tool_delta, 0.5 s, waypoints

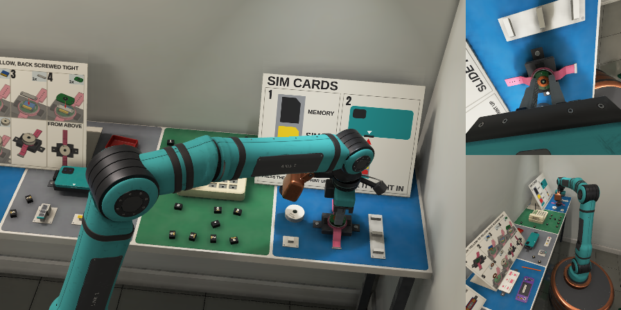R 295 1270 1112, 0 100 0, -10 0 -99, 22. Camera 1312, 1 69 72, 100 -2 0

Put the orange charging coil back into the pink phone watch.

R500500500500500500511
